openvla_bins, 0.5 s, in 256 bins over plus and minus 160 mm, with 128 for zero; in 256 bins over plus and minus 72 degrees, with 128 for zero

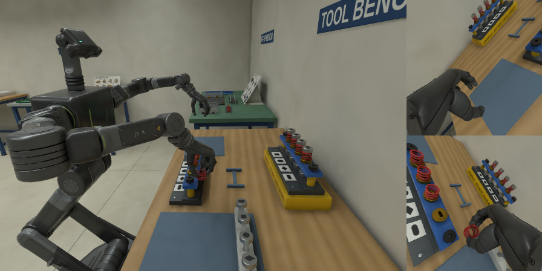R -7 126 766, 4 94 35, 87 -21 45, 26, tips 15 25 124, 24 66 125, 7 67 125, -10 43 55, -22 42 51. L -19 -127 1316, 4 94 35, -93 -9 36, 50, tips 15 -14 124, 24 -80 125, 6 -80 125, -10 -40 66, -21 -39 60. Base. Camera 1359, -4 -94 -35

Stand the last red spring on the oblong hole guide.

101 108 181 128 128 128 31 128 128 128 128 128 128 128 128 128 128 128 128 128 128 128 128 128 129 128 128 128 133 128 128 128 128 128 128 128 128 128 128 128 128 128 128 128 128 128 128
